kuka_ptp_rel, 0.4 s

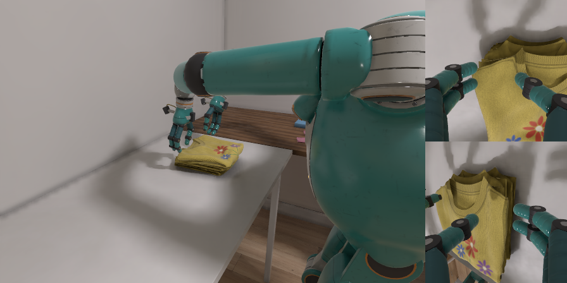R joints 70 54 -67 67 -65 63 -76, 569 -197 878, 7 55 -83, 5 -83 -55, 43, tips 0 -31 146, 12 30 147, -12 29 147. L joints 91 18 -81 53 -96 75 -35, 576 -10 876, 13 -2 -99, 1 -100 2, 47, tips 0 32 146, 12 -31 147, -12 -32 147. Torso joints 486. Base. Camera 67 694 1229, 44 -82 -37, -88 -48 -1

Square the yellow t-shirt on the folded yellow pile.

R: PTP_REL {A1 -4.76, A2 -2.46, A3 4.71, A4 -6.50, A5 7.06, A6 1.97, A7 -9.44}
R: GRIP(43.1)
L: PTP_REL {A1 -1.04, A2 0.07, A3 -0.14, A4 0.24, A5 -0.35, A6 -1.32, A7 0.03}
L: GRIP(44.6)
L: SET_index({index_x 0.0, index_y 1.4, index_z 0.0})
